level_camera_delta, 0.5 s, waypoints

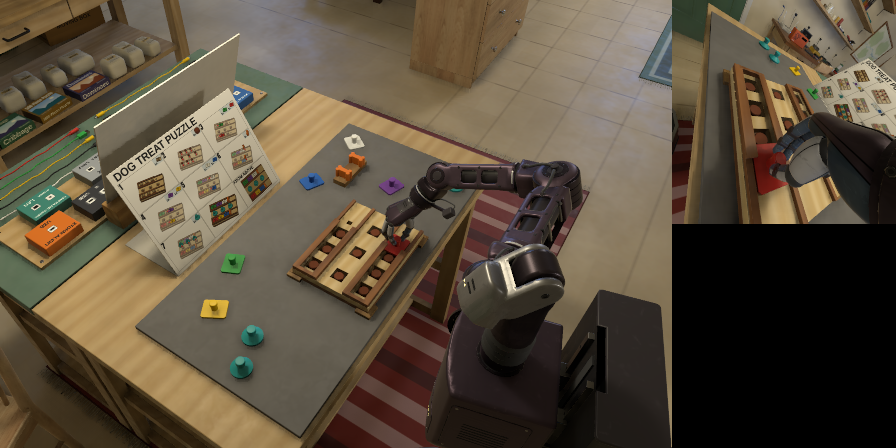R 152 1051 930, -2 100 -4, -97 -3 -22, 11, tips 12 27 104, 21 50 106, 5 51 105, -9 36 47, -18 35 43. Base. Camera 1120, 0 73 68, 100 0 0

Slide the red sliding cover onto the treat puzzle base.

R440501412500500500489t503521492i498489496m500492497r501499500l501499500 B500500500
